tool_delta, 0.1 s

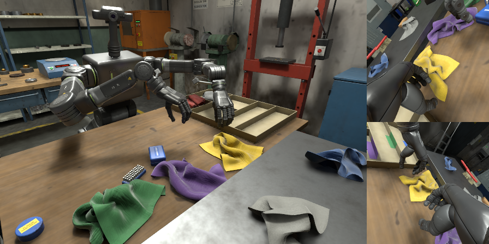R -23 341 777, 9 100 -1, 98 -9 -16, 30, tips 15 24 124, 21 70 125, 4 69 125, -13 70 122, -28 73 110. L 150 398 856, 1 100 -4, -15 4 99, 37, tips 15 -21 125, 21 -73 125, 4 -74 126, -13 -73 122, -28 -75 109. Base. Camera 1272, -1 42 91, 100 2 0

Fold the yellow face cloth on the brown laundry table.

R500500500500500500499t500501500i500501500m500500500r500500500l500500500 L502487516500499501501t500500500i500501500m500500500r500501500l500500500 B500500500
